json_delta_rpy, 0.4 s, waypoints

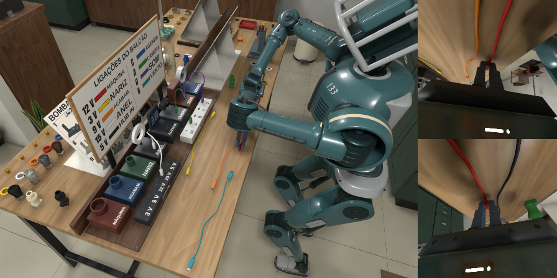R 407 -294 23, 5 -60 -80, 100 9 0, 10. L 377 45 23, -5 60 -80, -100 -8 0, 10. Base. Camera 247 817 886, 22 -64 -73, -94 -33 0

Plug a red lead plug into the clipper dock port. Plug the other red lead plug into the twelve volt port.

{"right": {"position": {"x": -0.9, "y": -1.0, "z": 119.8}, "grip": 0.00}, "left": {"position": {"x": 0.1, "y": 1.2, "z": 120.9}, "rotation": {"roll": -0.1, "pitch": -0.1, "yaw": 0.1}, "grip": 0.00}, "base": {"forward": 0.0, "left": 0.2, "turn_left": 0.0}}
